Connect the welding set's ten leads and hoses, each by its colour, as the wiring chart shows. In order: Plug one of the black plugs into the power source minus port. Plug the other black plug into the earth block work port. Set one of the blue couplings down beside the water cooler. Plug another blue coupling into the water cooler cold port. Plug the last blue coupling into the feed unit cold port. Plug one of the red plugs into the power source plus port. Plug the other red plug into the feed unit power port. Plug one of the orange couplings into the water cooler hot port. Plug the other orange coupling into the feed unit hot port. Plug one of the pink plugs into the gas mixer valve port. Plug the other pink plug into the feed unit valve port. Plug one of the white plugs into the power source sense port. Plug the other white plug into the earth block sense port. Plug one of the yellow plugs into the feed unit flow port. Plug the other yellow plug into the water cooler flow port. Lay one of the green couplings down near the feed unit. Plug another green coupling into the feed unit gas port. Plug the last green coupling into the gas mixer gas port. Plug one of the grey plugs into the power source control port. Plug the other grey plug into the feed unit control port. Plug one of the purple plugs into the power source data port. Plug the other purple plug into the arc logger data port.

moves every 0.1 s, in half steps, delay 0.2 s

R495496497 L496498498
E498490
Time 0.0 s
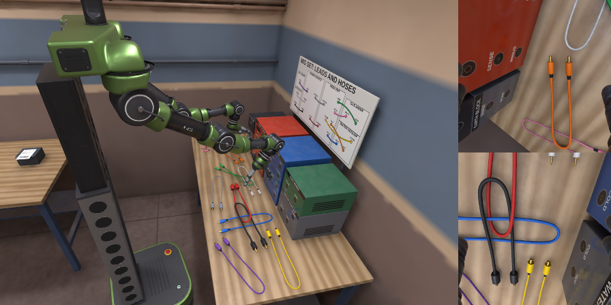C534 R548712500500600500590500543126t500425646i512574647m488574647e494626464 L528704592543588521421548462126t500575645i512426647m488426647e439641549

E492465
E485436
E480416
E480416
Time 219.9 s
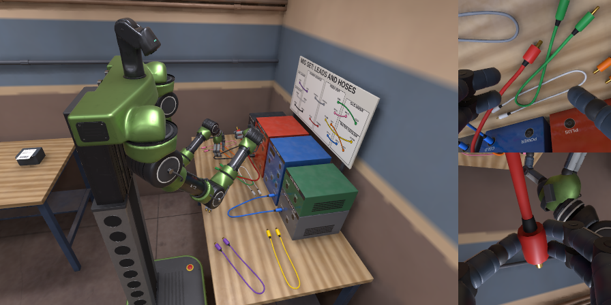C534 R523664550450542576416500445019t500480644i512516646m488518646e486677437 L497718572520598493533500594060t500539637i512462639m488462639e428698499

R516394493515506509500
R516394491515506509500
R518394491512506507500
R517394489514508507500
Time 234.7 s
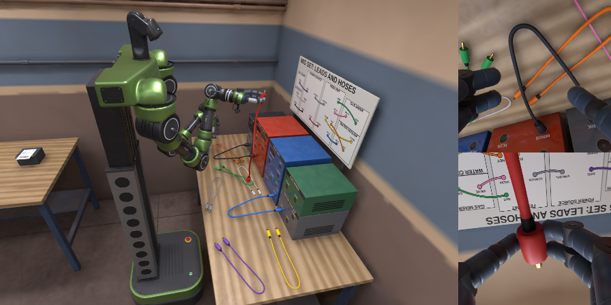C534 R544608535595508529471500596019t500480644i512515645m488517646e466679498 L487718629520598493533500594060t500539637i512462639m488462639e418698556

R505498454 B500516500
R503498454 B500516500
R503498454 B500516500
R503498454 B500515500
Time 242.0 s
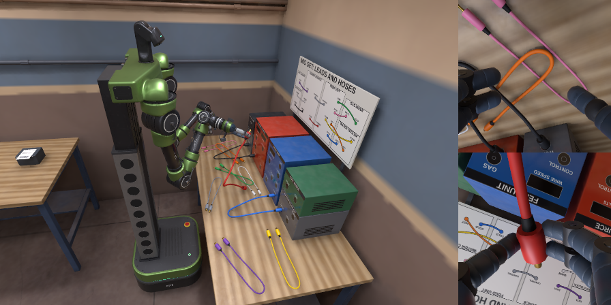C534 R529667535586551510465543583019t500480644i512515645m488516646e442708495 L480730662520598493533500594060t500539637i512462639m488462639e412709589

R492596529487508523500
R494594532487508523500
R496592534489508523500
R500592536491508525500
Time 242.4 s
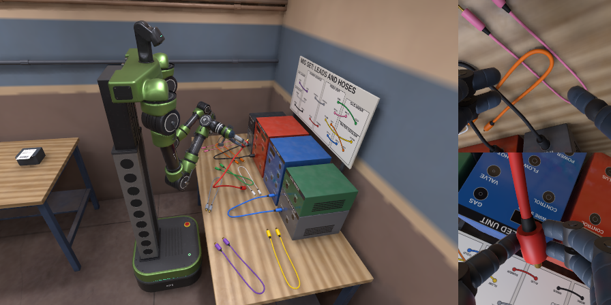C534 R528682540579561502463546581019t500480644i512515645m488516646e441708495 L480730662520598493533500594060t500539637i512462639m488462639e412709589

R502592538495508524500
R504592540497510526500
R506592542499510526500
R512590543502512528500
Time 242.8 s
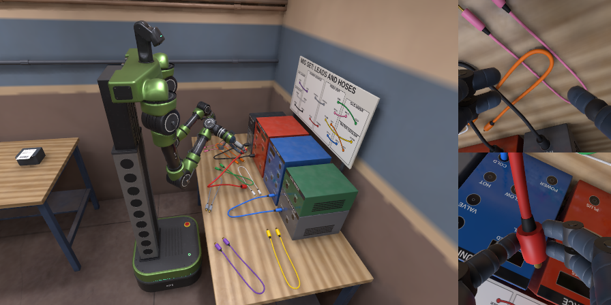C534 R528698546570571495461544581019t500480644i512515645m488516646e443707498 L480730662520598493533500594060t500539637i512462639m488462639e412709589

R515588545502514528500
R521586545506514528500
R523584545508516530500
R527582547510516529500
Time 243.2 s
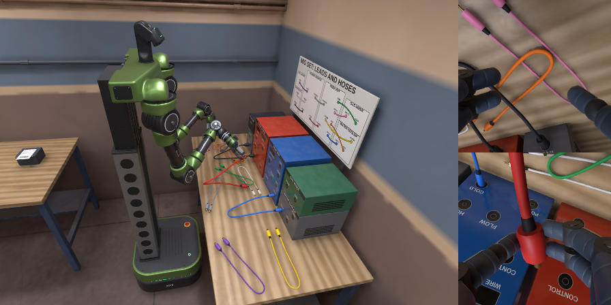C534 R530713554558581491461537584019t500480644i512515645m488516646e448705505 L480730662520598493533500594060t500539637i512462639m488462639e412709589

R531578548512518529500
R535576548514518529500
R537576548516520529500
R539574548518520529500
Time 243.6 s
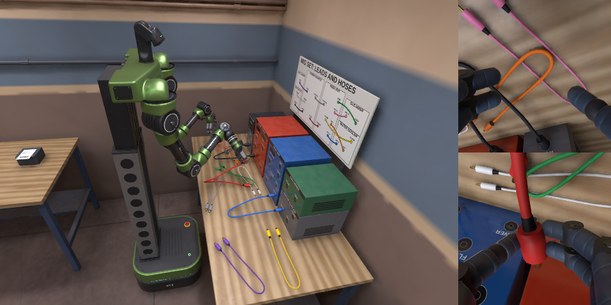C534 R535726562544589491464527590019t500480644i512515645m488516646e456701514 L480730662520598493533500594060t500539637i512462639m488462639e412709589

R541574550520520529500
R545570550524524529500
R547568549526526527500
R546556541527526524500
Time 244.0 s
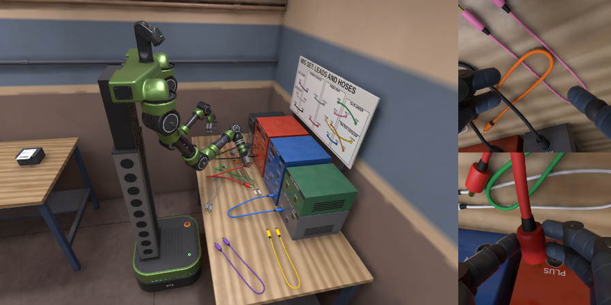C534 R542739570528596496472512595019t500480644i512515645m488516646e466693522 L480730662520598493533500594060t500539637i512462639m488462639e412709589

R542546534529524522500
R531532520531520516500
R521520513531516512500
R510510505524508507500
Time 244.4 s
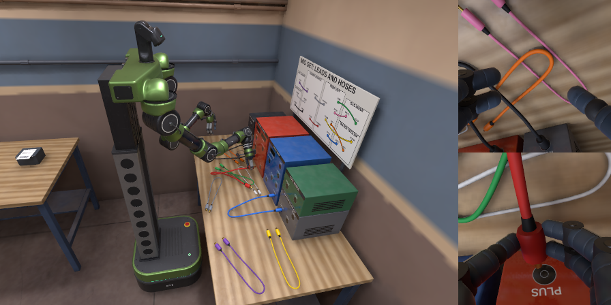C534 R548748577516598507485495599019t500480645i512514645m488516646e477684528 L481730662520598493533500594060t500539637i512462639m488462639e412709589

hold
hold
hold
hold
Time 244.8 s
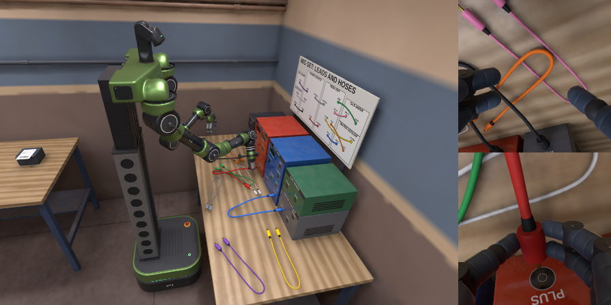C534 R550750578514598517489484598019t500479645i512514645m488516646e478685526 L480730662520598493533500594060t500539637i512462639m488462639e411709589

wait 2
R502498498
R506498500
R510498501
R512496501
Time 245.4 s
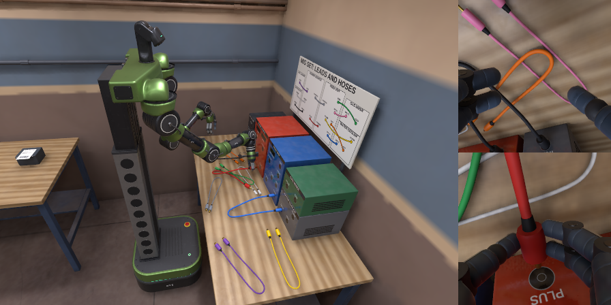C534 R550750578514598517489484598019t500479645i512514645m488516646e479684526 L480730662520598493533500594060t500539637i512462639m488462639e412709589

R512498499
R512498499
R512498499
R512496501
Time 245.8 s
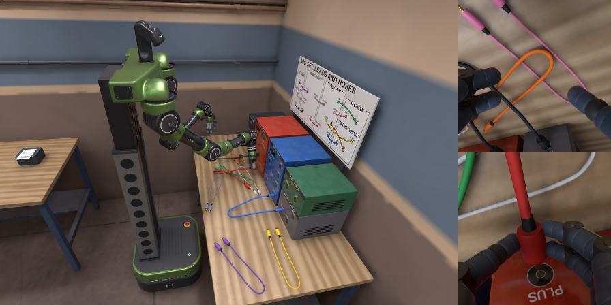C534 R552750578513598517489484598019t500479645i512514645m488516646e481682527 L480730662520598493533500594060t500539637i512462639m488462639e412709589

R510496499m500481492
hold
R504498500
hold
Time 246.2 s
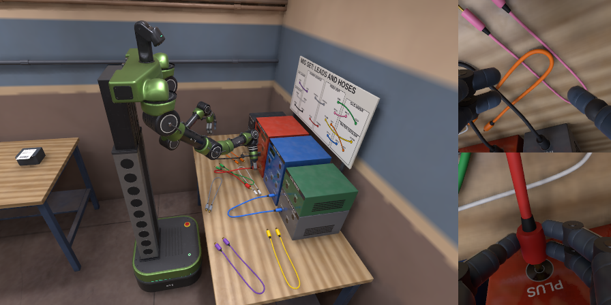C534 R554750579513598517489484598019t500479645i512514645m488516646e482681528 L480730662520598493533500594060t500539637i512462639m488462639e412709589

R502496500
hold
R502496498
R502498498
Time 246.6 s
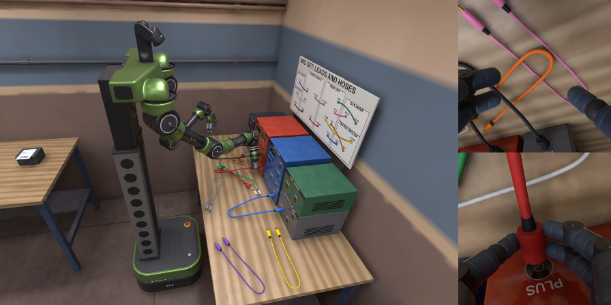C534 R555749579514598517489484598019t500479645i512514645m488516646e483680528 L480730662520598493533500594060t500539637i512462639m488462639e412709589

R502498498
R504498500
R504498500
R504498500
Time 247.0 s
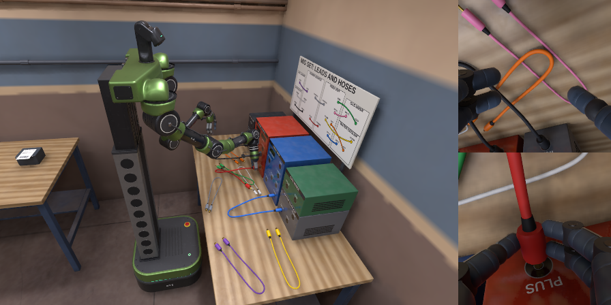C534 R555749579514598517489484598019t500479645i512514645m488516646e483679528 L480730662520598493533500594060t500539637i512462639m488462639e412709589

R504498498
R504496498
R506496498
R506496500
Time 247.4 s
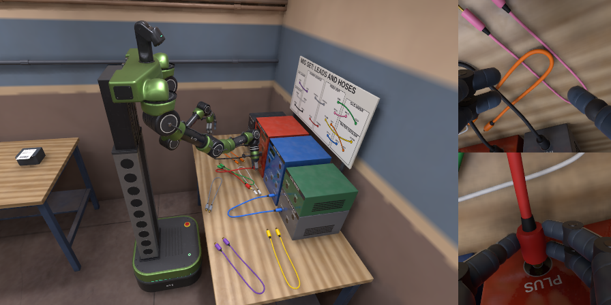C534 R556750579513598517489484598019t500480645i512514645m488516646e484678529 L480730662520598493533500594060t500539637i512462639m488462639e412709589

R508498500
R508498500
R508496500
R508496500
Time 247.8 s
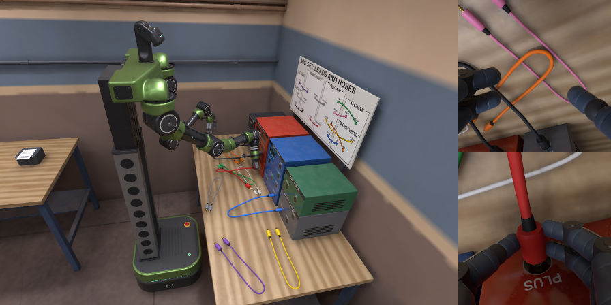C534 R557750580513598517489484598019t500479645i512514645m488516646e485677529 L480730662520598493533500594060t500539637i512462639m488462639e412709589

R508498500
R508498500
R508496500
R508496500
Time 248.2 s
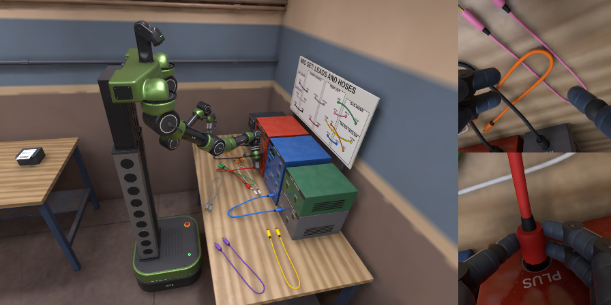C534 R558750580513598517489484598019t500479645i512514645m488516646e486676530 L480730662520598493533500594060t500539637i512462639m488462639e412709589

R510496499
R510496499
R500498498500500500500
hold
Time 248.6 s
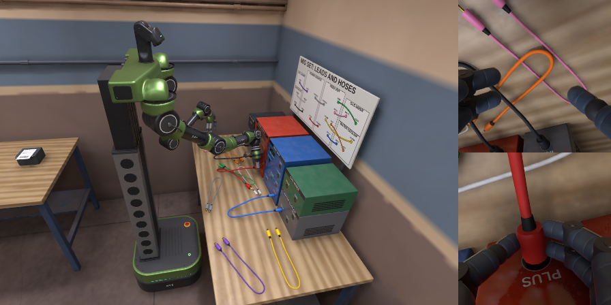C534 R558750580513598517489485598019t500479645i512514645m488516646e487674531 L480730662520598493533500594060t500539637i512462639m488462639e412709589

R498498498
hold
hold
hold
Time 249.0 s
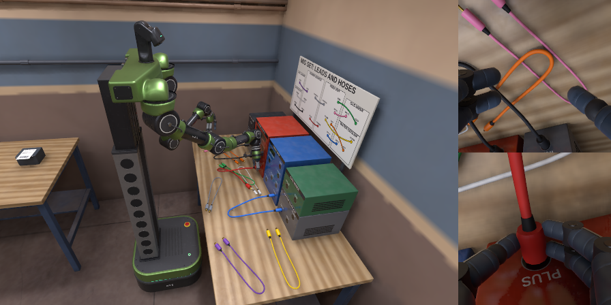C534 R558749580513598517489485598019t500479645i512514645m488516646e487675530 L481730662520598493533500594060t500539637i512462639m488462639e412709589

R500498498502500498500
R500498498502500496500
R500498498502498494500
R502498498502498494500
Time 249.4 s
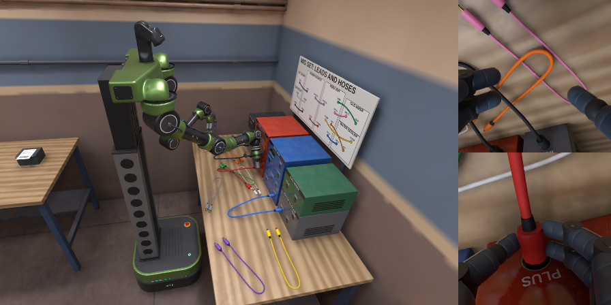C534 R558750580514598517489484598019t500479645i512514645m488516646e486676530 L480730662520598493533500594060t500539637i512462639m488462639e412709589

R504498498502498494500
hold
R506498498502498496500
R506498500
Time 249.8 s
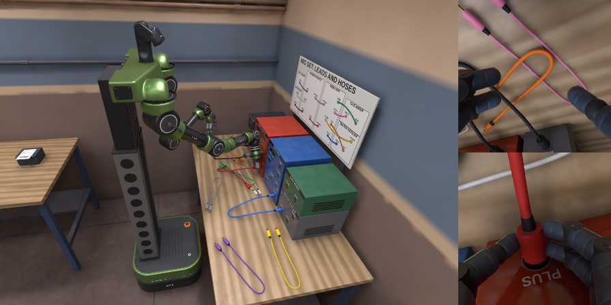C534 R558750580516597518487484598019t500479645i512514645m488516646e485677529 L480730662520598493533500594060t500539637i512462639m488462639e412709589

R508498500
R510496499
hold
R512496501
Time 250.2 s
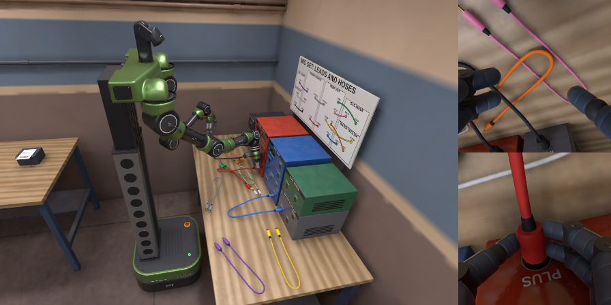C534 R558750580517597518486484598019t500479645i512514645m488516646e485678529 L480730662520598493533500594060t500539637i512462639m488462639e412709589

hold
R514496501
hold
hold
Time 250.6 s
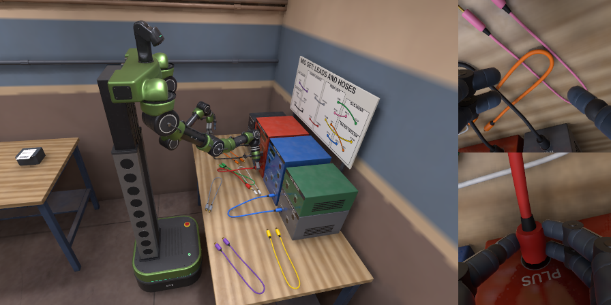C534 R559750580516597518486484598019t500479645i512514645m488516645e485677529 L480730662520598493533500594060t500539637i512462639m488462639e412709589

Rt500525488i500482492
hold
hold
hold
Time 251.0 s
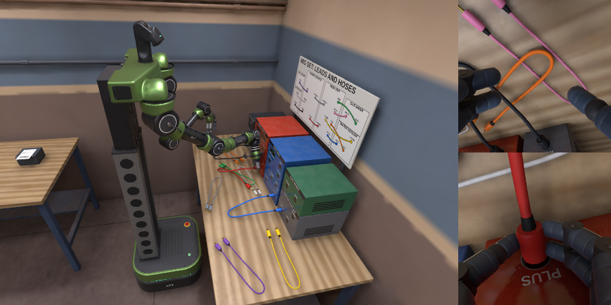C534 R559750580516597518486484598019t500480644i512515645m488516646e485677530 L480730662520598493533500594060t500539637i512462639m488462639e412709589

R514496501500502498500
R514496501
R514496501502504498500
hold
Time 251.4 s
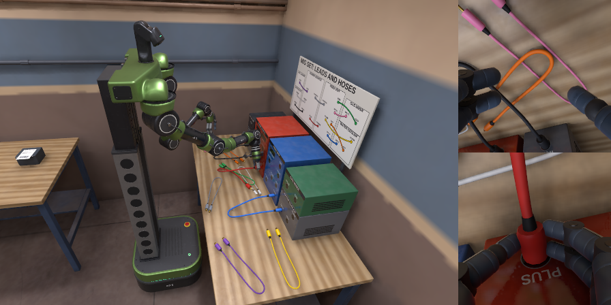C534 R560750580516597517487485598019t500480644i512515645m488516646e486675530 L480730662520598493533500594060t500539637i512462639m488462639e412709589

R514496501502502498500
hold
hold
R514496501
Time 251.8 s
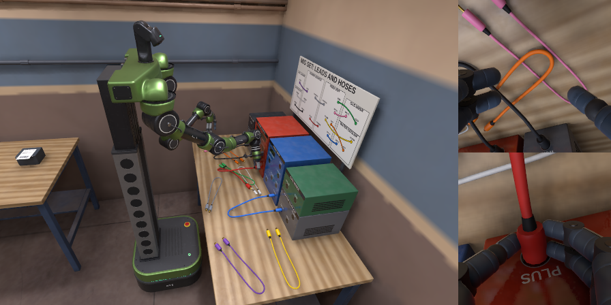C534 R560750580516597517488485598019t500480644i512515645m488516646e487675531 L480730662520598493533500594060t500539637i512462639m488462639e412709589

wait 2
R512496499
R510496499
R508496500
R506496500
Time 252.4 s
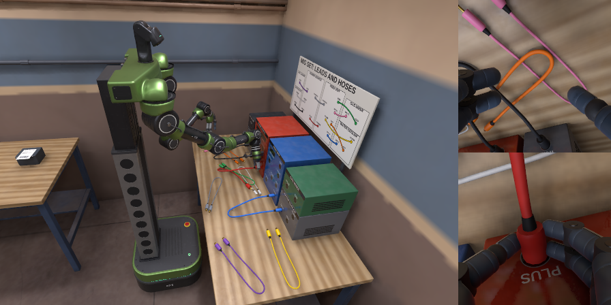C534 R560750580516597517488485598019t500480644i512515645m488516646e487675531 L480730662520598493533500594060t500539637i512462639m488462639e412709589

R504496498
R502496498
R500496498
R498496498
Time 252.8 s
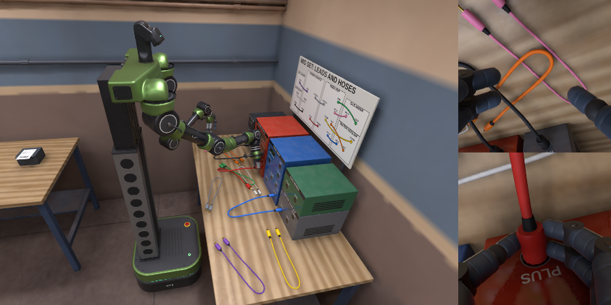C534 R560750580517597518488484598019t500480644i512515645m488516646e486676530 L480730662520598493533500594060t500539637i512462639m488462639e412709589

R496496498
R494496496
hold
hold
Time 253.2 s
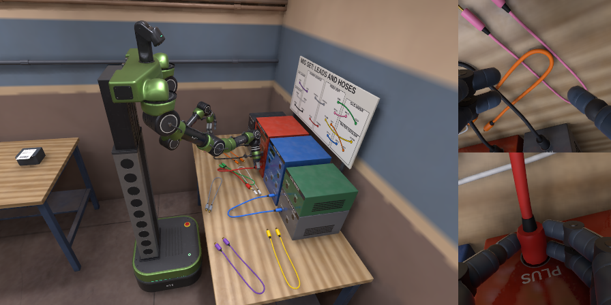C534 R559750580517597518488484598019t500480644i512515645m488517646e485677529 L481730662520598493533500594060t500539637i512462639m488462639e412709589

R494496498
hold
hold
R498496496
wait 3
R496498498t500515495i500488496m500488496
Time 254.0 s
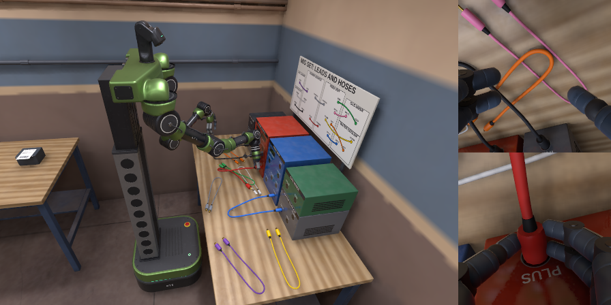C534 R559750580517597518488484598019t500480644i512515645m488517646e485677529 L480730662520598493533500594060t500539637i512462639m488462639e411709589

Rt500503499i500498499m500498499
Rt500499500i500501500m500501500
Rt500498500i500502500m500502500
Rt500497500i500503500m500503500
Rt500497500i500503500m500503500
hold
Ri500505500m500504500
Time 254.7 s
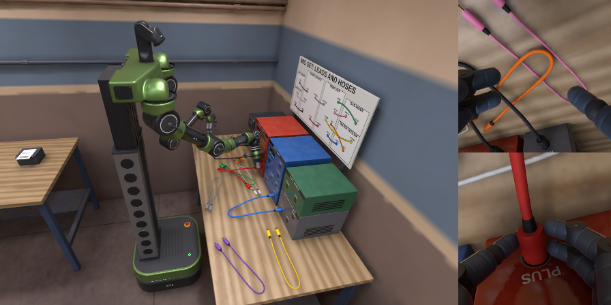C534 R559750580517597518488484598026t500476644i512519646m488520646e485677529 L480730662520598493533500594060t500539637i512462639m488462639e411709589

Ri500505500m500504500
Rt500499501
hold
Rt500499501i500502501
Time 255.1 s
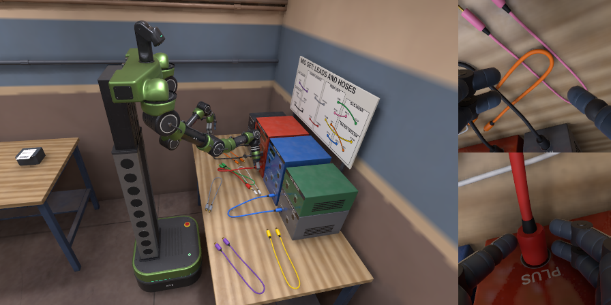C534 R559750580517597518488484598033t500474645i512524646m488525646e485677529 L480730662520598493533500594060t500539637i512462639m488462639e412709589

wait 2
R494488494500500498500
R489478491t500498500i500501500m500502500
R483456485498500496500
R477438477498498494500t500496500i500504500m500504500
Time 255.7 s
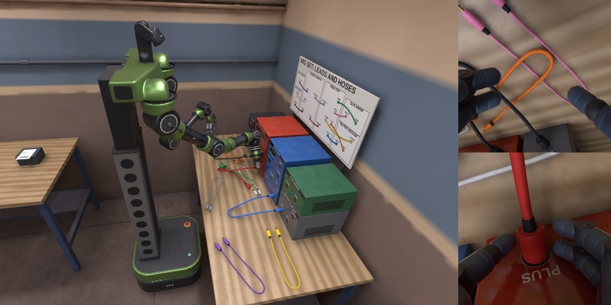C534 R559748580518597518488484598035t500473645i512526647m488525646e484679529 L480730662520598493533500594060t500539637i512462639m488462639e412709589

R468428458496492494500t500494500i500506500m500506500
R458428438496484494500t500497500i500504500m500504500
R451436421496476494500t500490500i500510500m500510500
R447444409496472494500t500497500i500504500m500504500
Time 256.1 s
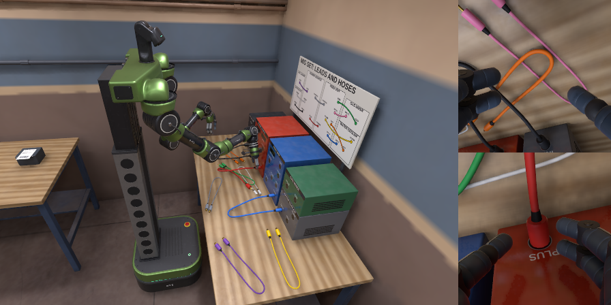C534 R555738574520596517484486598045t500468646i512530647m488530646e477687523 L480730662520598493533500594060t500539637i512462639m488462639e412709589

R446452401496468494500t500489500i500511500m500511500
R446458397494466494500t500497500i500503500m500503500
R448464395494466494500t500489500i500510500m500511500
R450468393496468494500t500497500i500503500m500503500
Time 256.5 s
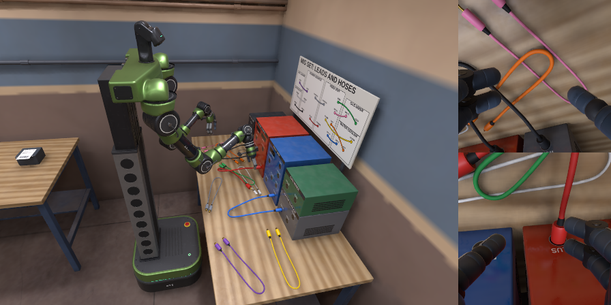C534 R546730560520596518467489594062t500460646i512539647m488539647e467698511 L480730662520598493533500594060t500539637i512462639m488462639e412709589

R454474390496468494500t500489500i500511500m500511500
R456478390496470496500t500497500i500504500m500504500
R458482388496470496500t500489500i500511500m500511500
R460482388498470496500t500496500i500504500m500504500
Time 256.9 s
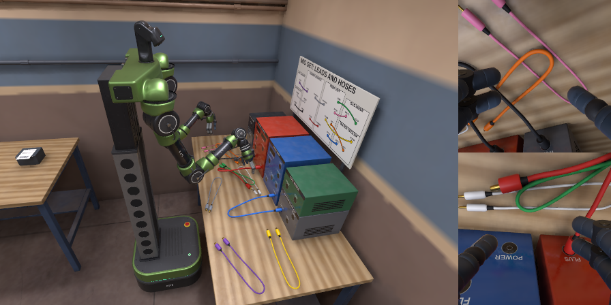C534 R539726543520596520451492587078t500452646i512547647m488547647e456705499 L480730662520598493533500594060t500539637i512462639m488462639e412709589

R459484386498470494500t500489500i500512500m500511500
R459484386498470494500t500496500i500505500m500505500
R459484386498472494500t500489500i500512499m500512500
R461486386498472494500t500495500i500505499m500505500
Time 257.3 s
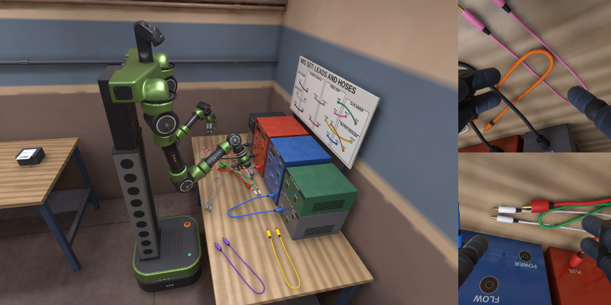C534 R533723525519596522437495577095t500443646i512556648m488556647e445708488 L480730662520598493533500594060t500539637i512462639m488462639e412709589

R462486388498472496500t500490499i500510499m500510499
R462486388498470496500t500495499i500505499m500505499
R460484388498470494500t500491500i500509500m500509500
R460484388498472494500t500496500i500503500m500504500
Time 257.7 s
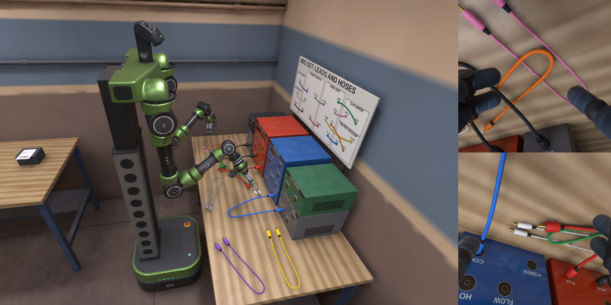C534 R527721507517595524425497566113t500435645i512565647m488564647e433709481 L480730662520598493533500594060t500539637i512462639m488462639e412709589

R462484396498474494500t500493500i500507500m500507500
R467486408500476494500t500496500i500503500m500503500
R474490429500482496500t500495500i500505500m500504500
R481494449500488498500
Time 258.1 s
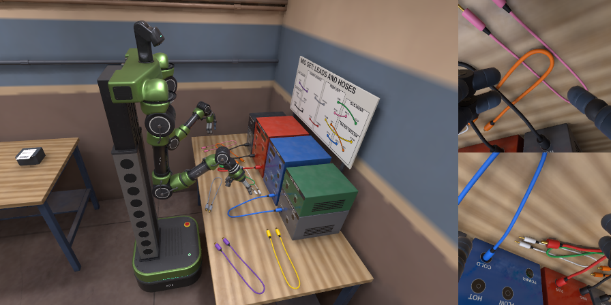C534 R521719491516595526416499554126t500427645i512572646m488572646e423709480 L480730662520598493533500594060t500539637i512462639m488462639e412709589

R490496471
hold
hold
hold
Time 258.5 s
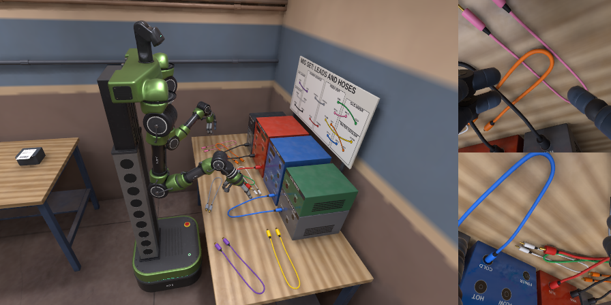C534 R519718484515595527413500549126t500424646i512574646m488574646e421709482 L481730662520598493533500594060t500539637i512462639m488462639e412709589

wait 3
R496500500
hold
hold
R498500500
hold
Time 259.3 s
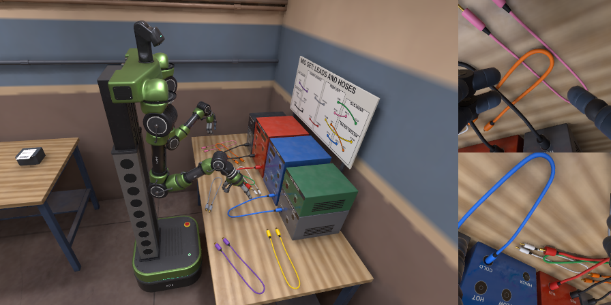C534 R519718484515595527413500549126t500425646i512574646m488574647e421709482 L480730662520598493533500594060t500539637i512462639m488462639e412709589

hold
Lt500502501i500498501m500498501
Lt500511506i500490505m500490505
Lt500524509i500480508m500480508
Lt500530508i500473508m500473508
Lt500525503i500477504m500477504
hold
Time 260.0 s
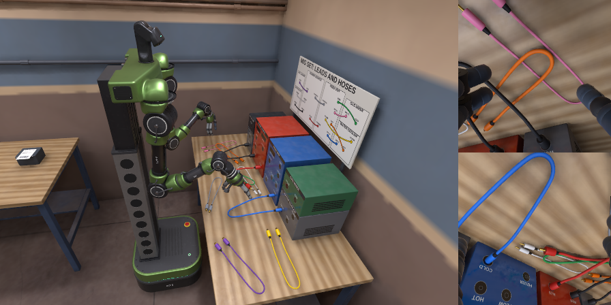C534 R519718484515595527413500549126t500425646i512574646m488574647e421709482 L480730662520598493533500594100t500560646i512443646m488443646e412709589

Lt500506499i500491499m500491499
hold
hold
L501498490i500501500m500500499
L507498480500502498500t500497500i500504500m500503500
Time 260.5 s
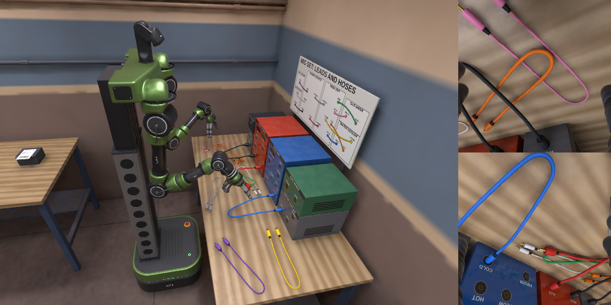C534 R519718484515595527413500549126t500425646i512574646m488574647e421709482 L481730662520598493533500594126t500575646i512426647m488426647e412709589

L520498459500506498500t500495502i500504502m500504502
L531496438502510496500t500498500i500502500m500503500
L541494418502514496500t500496500i500504500m500504500
L549492403502516494500t500498499i500503499
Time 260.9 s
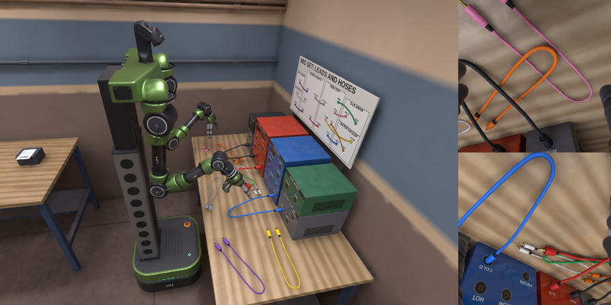C534 R519718484515595527413500549126t500425646i512574646m488574647e421709482 L483730658520598493535499594126t500572647i512429647m488429647e410709588

L554492395500520494500t500497499i500503499m500503499
L556492393500520494500t500497499i500503499m500504499
L556494391500520494500t500496500i500504500m500504500
L558494391500520492500t500492500i500505500m500505500
